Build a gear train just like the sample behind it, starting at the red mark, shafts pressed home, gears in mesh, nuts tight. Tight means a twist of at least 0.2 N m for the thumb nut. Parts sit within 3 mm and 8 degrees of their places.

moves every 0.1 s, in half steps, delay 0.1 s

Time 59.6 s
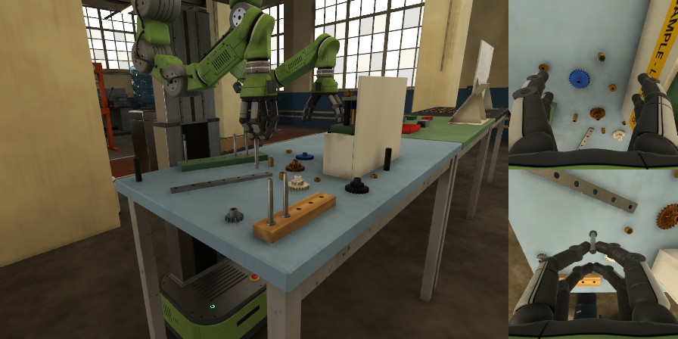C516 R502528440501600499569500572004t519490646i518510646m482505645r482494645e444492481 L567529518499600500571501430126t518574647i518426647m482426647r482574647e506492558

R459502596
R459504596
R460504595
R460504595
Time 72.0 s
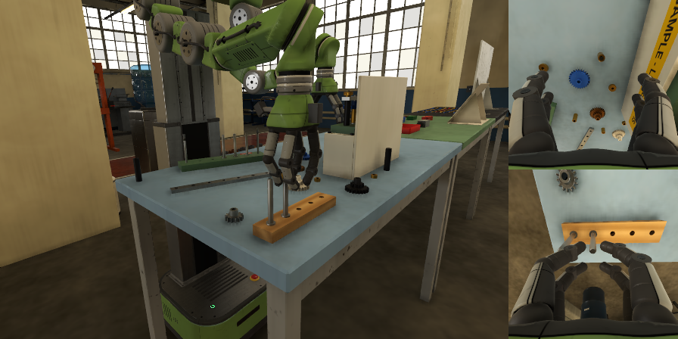C516 R519540373500600500570500572020t519482647i518518647m482518647r482482647e472473435 L567528518500600500571500430126t518574647i518426647m482426647r482574647e506492558

hold
R499498502
R500498500
hold
R499498502
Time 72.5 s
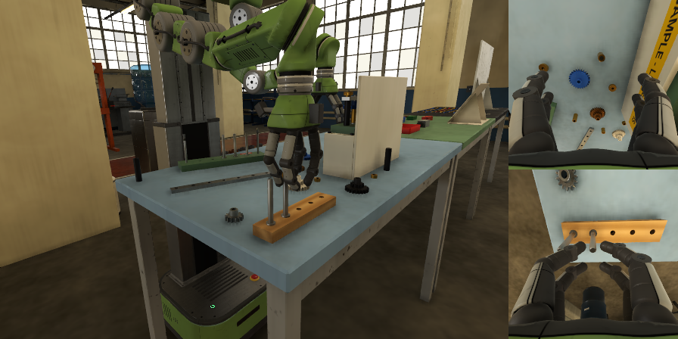C516 R519540373500600500570500572020t519482647i518518647m482518647r482482647e472472435 L567529518500600500571500430126t518574647i518426647m482426647r482574647e506492558

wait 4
Rt500503500i500496500m500497500r500504500
Rt500505500i500494500m500495500r500506500
Rt500505500i500494500m500495500
Rt500505500i500493500m500494500r500506500
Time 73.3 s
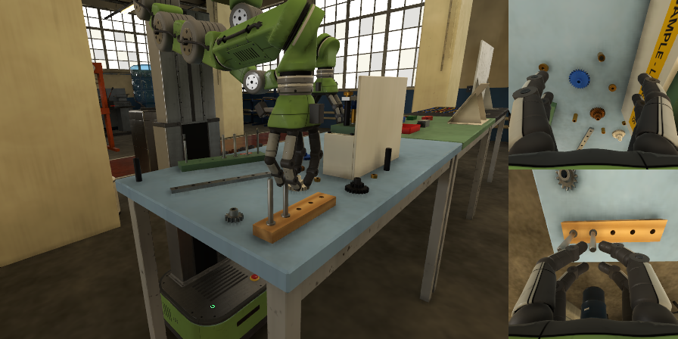C516 R519540373500600500570500572011t519486647i518514647m482514647r482487647e472472435 L567529518500600500571500430126t518574647i518426647m482426647r482574647e506492558

Rt500505500i500493500m500494500r500506500
Rt500505500i500493500m500494500r500506500
Rt500500499i500499499m500494500r500506500
Rt500504498i500493497m500497498r500504498
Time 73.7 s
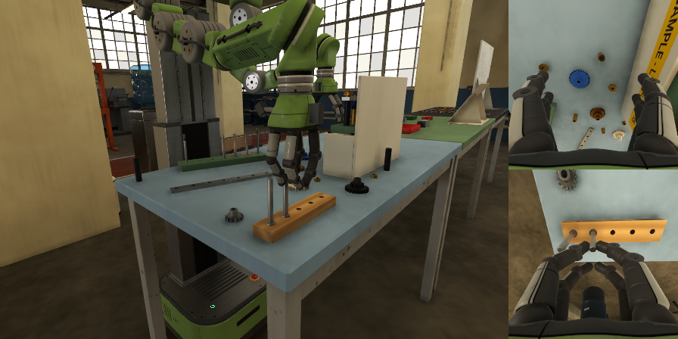C516 R519540373500600500570500572007t519488648i518511649m482508647r482493647e472472435 L567528518500600500571500430126t518574647i518426647m482426647r482574647e506492558

Rt500509496i500485493m500490495r500510495
Rt500515494i500479490m500484491r500516491
Rt500516493i500477489m500482490r500518490
hold
Rm500483491
